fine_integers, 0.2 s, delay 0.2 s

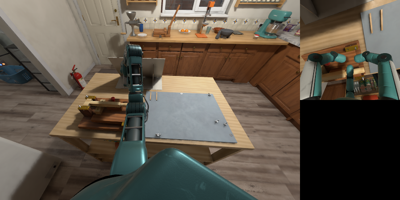R 461 -425 180, 2 -2 -100, -96 26 -3, 24, tips 0 -20 136, 18 10 136, -17 10 136. Base. Head -56 48. Camera 74 -66 600, 37 -55 -74, -83 -56 0
46144,-42482,17988,-19054,24955,-495,2356,0,-2040,13627,1764,1019,13614,-1685,973,13585,0,0,0,-9788,8393

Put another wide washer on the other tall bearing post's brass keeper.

35873,-48577,17682,-16195,26979,-854,2380,0,-2054,13631,1781,1013,13608,-1709,956,13578,-2,0,1,-9781,8393
